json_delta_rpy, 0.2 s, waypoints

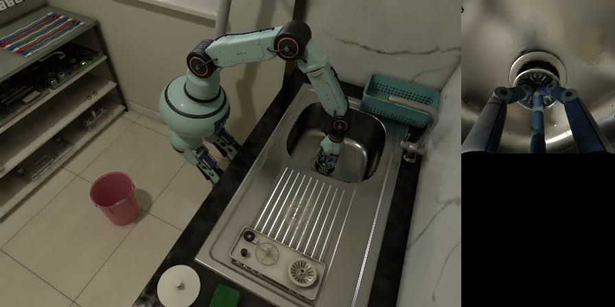R 535 21 681, 0 0 -100, 97 26 0, 2, tips 0 -10 145, 5 5 145, -8 4 145. Base. Camera 559 -893 1714, -31 56 -77, 88 47 -1

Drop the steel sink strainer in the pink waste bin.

{"arm": {"position": {"x": 0.0, "y": 0.0, "z": 20.2}, "rotation": {"roll": 0.0, "pitch": 0.1, "yaw": 0.0}, "grip": 0.00, "thumb": {"thumb_x": 0.0, "thumb_y": 13.2, "thumb_z": -7.4}, "index": {"index_x": -14.0, "index_y": -12.9, "index_z": -11.0}, "middle": {"middle_x": 15.8, "middle_y": -8.9, "middle_z": -10.9}}, "base": {"forward": -0.1, "left": -0.2, "turn_left": 0.0}}
